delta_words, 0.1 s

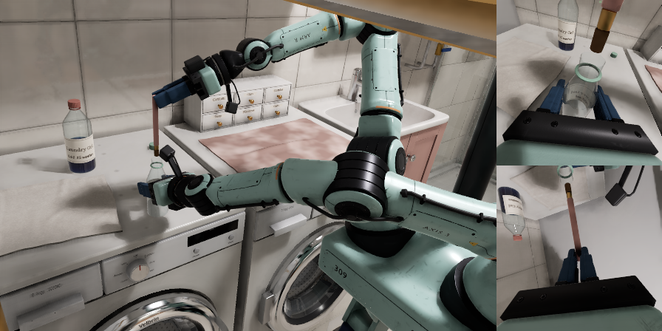R -162 292 802, -85 42 -32, 35 0 -94, 11. L -182 510 807, -60 38 70, 76 0 65, 53. Camera 582, 4 48 88, 100 -9 0

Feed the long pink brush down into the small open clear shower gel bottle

R down 18 near 1 close 3 L close 6
